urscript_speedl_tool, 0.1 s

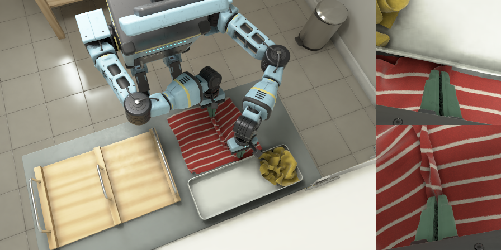R 153 1167 494, 13 93 -35, -94 0 -35, 3. L 267 1165 306, 9 97 -24, -94 0 -35, 2. Base. Camera 1205, 4 94 35, 100 -4 0

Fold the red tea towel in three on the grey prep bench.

speedl(in_tool([-0.010, -0.031, -0.081, 0.00, -0.07, 0.00]), a=5) # right
rq_move(254) # right
speedl(in_tool([0.016, -0.021, -0.066, 0.00, 0.00, 0.00]), a=5) # left
rq_move(255) # left
set_base([0.000, 0.000, 0.00])
